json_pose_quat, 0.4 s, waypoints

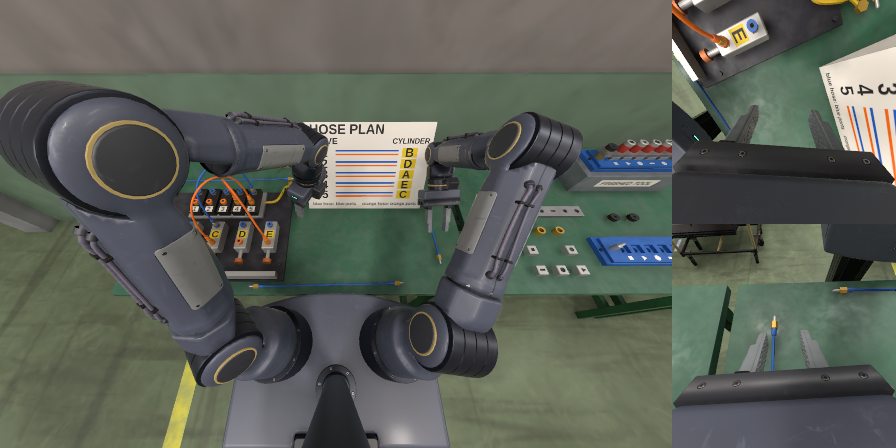R 381 -320 97, -73 -6 -69, -8 100 0, 42. L 414 81 180, 5 10 -99, 88 -47 0, 66. Base. Head 0 60. Camera 40 -1 715, 50 0 -87, 0 -100 0
{"right": {"position": [0.381, -0.320, 0.097], "rotation": [0.396, 0.037, -0.917, 0.015], "gripper": 0.042}, "left": {"position": [0.414, 0.081, 0.180], "rotation": [0.032, -0.856, -0.514, -0.049], "gripper": 0.066}, "base": [0.000, 0.000, 0.000], "head": [-0.001, 1.047]}

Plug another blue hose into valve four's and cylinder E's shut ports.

{"right": {"position": [0.363, -0.350, 0.056], "rotation": [0.421, 0.004, -0.907, 0.002]}, "left": {"position": [0.435, 0.030, 0.147], "rotation": [0.025, -0.911, -0.407, -0.055]}}
